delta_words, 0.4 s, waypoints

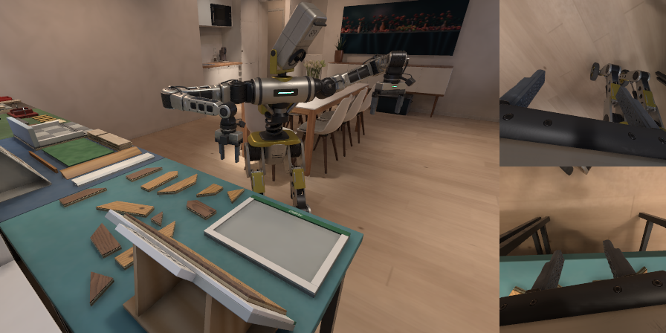R -91 454 1019, 0 100 0, 90 0 -44, 61. L 589 280 1119, 0 100 0, -98 0 -18, 110. Base. Camera 531, 0 44 90, 100 1 0

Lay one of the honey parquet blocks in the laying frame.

R right 0 L right 0 B609502514
